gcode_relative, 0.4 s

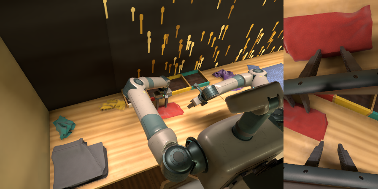R 501 -184 111, 41 0 -91, 15 -99 7, 45. L 639 -13 14, -3 0 -100, 5 100 0, 60. Base. Camera -119 447 1097, 63 -25 -73, -37 -93 -1

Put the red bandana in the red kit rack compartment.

T2 G91 G1 X0.2 Y0.0 Z-0.3 A-0.2 B-0.1 C0.0 S53.7
